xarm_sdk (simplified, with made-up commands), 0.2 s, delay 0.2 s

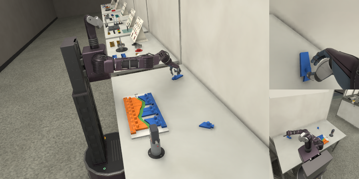R 630 73 37, 0 0 -100, 99 -17 0, 28, tips 13 19 105, 20 60 105, 6 59 105, -8 34 55, -18 33 50. Base. Camera 154 -1424 773, 8 88 -47, 98 -16 -13
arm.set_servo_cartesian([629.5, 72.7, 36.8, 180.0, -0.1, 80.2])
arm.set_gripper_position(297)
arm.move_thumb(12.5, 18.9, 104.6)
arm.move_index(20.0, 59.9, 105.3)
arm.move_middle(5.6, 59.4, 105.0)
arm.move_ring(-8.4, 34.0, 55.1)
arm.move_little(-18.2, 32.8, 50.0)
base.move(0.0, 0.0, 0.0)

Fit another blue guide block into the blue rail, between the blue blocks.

arm.set_servo_cartesian([628.5, 73.8, 19.0, 180.0, -0.1, 80.2])
arm.set_gripper_position(131)
arm.move_thumb(12.6, 26.2, 104.6)
arm.move_index(20.0, 51.2, 105.3)
arm.move_middle(5.6, 50.7, 105.0)
arm.move_ring(-8.4, 33.5, 55.3)
arm.move_little(-18.0, 32.8, 50.0)
